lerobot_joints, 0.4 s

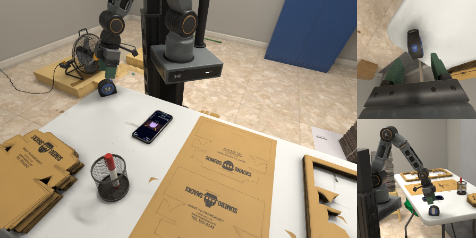R joints 73 14 133 -3 18 7, 168 -357 106, 6 -25 -96, 97 22 1, 62. Torso joints 430. Camera 946 -367 514, -68 31 -66, 35 93 7
{"j1.pos": 72.8, "j2.pos": 13.8, "j3.pos": 133.1, "j4.pos": -2.5, "j5.pos": 17.9, "j6.pos": 6.6, "grip.pos": 66, "t1.pos": 429.8}

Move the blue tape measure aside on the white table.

{"j1.pos": 73.5, "j2.pos": 23.5, "j3.pos": 130.8, "j4.pos": -3.4, "j5.pos": 10.5, "j6.pos": 6.9, "grip.pos": 66, "t1.pos": 429.8}
